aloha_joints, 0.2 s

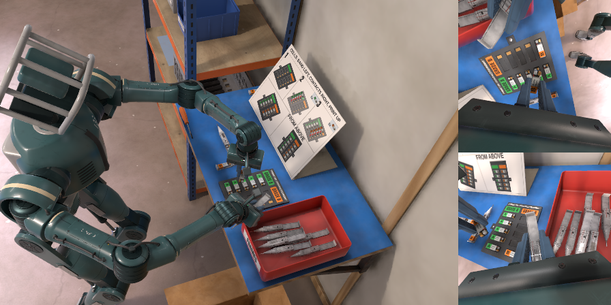R joints 91 20 -103 72 -77 30 -10, 633 34 101, 41 63 -66, 83 -55 -1, 20. L joints 82 21 -68 68 75 -105 -49, 568 134 124, 0 1 -100, -100 6 0, 15. Torso joints 372. Base. Camera 614 -767 1378, -7 61 -79, 98 18 6
[1.424, 0.362, -1.184, 1.187, 1.308, -1.829, -0.862, 0.14, 1.589, 0.342, -1.803, 1.251, -1.337, 0.516, -0.181, 0.18, 0.372, 0.000, 0.000, 0.000]

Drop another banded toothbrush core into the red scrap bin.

[1.407, 0.332, -1.182, 1.159, 1.282, -1.811, -0.729, 0.00, 1.600, 0.318, -1.828, 1.150, -1.364, 0.508, -0.103, 0.00, 0.372, 0.000, 0.000, 0.000]
